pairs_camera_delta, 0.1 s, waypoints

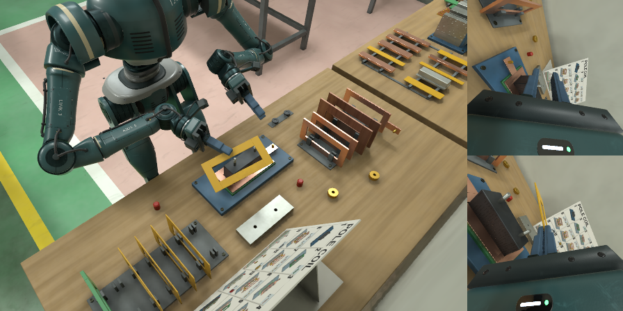R -17 -11 949, 85 48 -22, -5 -34 -94, 1. L 79 -124 1024, 59 78 -19, -14 -14 -98, 25. Base. Camera 868, 1 -63 -78

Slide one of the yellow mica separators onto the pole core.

R: position x=+12 y=-25 z=+31 rotation rx=-14.0 ry=-7.0 rz=-7.4 grip=-1 | L: position x=+50 y=-23 z=-5 rotation rx=+12.8 ry=+7.9 rz=+4.7 | base forward=+0 left=+0 turn_left=+0.0
